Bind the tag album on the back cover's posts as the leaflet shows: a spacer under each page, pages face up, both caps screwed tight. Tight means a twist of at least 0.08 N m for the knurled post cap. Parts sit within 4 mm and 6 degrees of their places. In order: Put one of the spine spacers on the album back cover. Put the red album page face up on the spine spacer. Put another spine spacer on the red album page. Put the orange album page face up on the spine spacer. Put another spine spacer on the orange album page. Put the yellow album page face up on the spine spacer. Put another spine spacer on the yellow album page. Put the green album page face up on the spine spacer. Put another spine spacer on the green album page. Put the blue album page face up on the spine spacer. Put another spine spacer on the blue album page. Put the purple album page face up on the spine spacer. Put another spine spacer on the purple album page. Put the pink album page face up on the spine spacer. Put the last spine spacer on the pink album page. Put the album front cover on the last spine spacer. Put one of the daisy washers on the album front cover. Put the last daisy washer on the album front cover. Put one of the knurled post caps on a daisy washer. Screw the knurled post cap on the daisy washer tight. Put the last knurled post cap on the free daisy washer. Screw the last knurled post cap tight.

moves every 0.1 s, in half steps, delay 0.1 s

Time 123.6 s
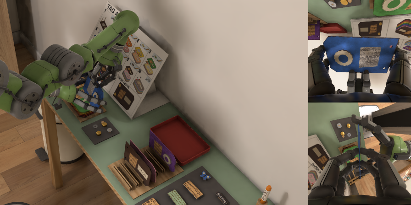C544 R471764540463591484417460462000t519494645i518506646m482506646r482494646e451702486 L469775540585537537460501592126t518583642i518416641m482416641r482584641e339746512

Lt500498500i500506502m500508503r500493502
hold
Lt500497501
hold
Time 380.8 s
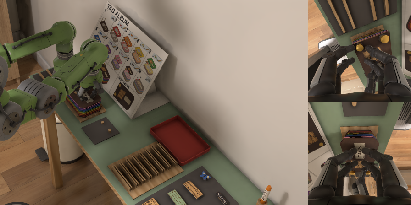C544 R459790552485597521419500441014t518488647i518518649m482512647r482488647e434722471 L440790565501600500597499525024t519520646i518480647m482480647r482520647e375729522

R518466463i500501501 L497456499
R524460448497500497500i500495498 L497452505501496502500t500506500i500494500m500494500r500506500
R524466436491500492500i500494497 L497460518501492502500t500511500i500489500m500488500r500512500
R527470426487500492500i500495498 L496470535500484500500t500516500i500484500m500483500r500517500
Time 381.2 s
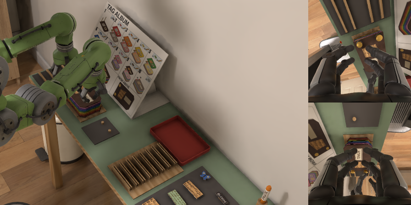C544 R465783541488598518419501441011t518488647i518514647m482512647r482488647e433722464 L439781568500600500596500529039t519528646i518473647m482473647r482527647e376725523

R531470419484500490500 L496480547500476500500t500513500i500486500m500486500
R535468413484500490500 L495486558500470500500i500491500
R536468409484500490500 L495488564500468500500t500503500
R534468414484500490500 L495486564502470499500
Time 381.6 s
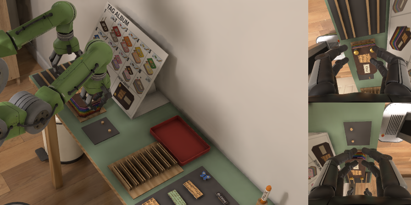C544 R473776522496600508419501441009t518488647i518512647m482512647r482488647e431721455 L438778581500600499587500550060t519538646i518462647m482462647r482537647e380723529

R528472424485500492500 L494486561502472499500r500501500
R523478440488500495500 L494488548502476499500
R516486457491500497500 L496490535503482501500
R509492474 L498494520503490501500
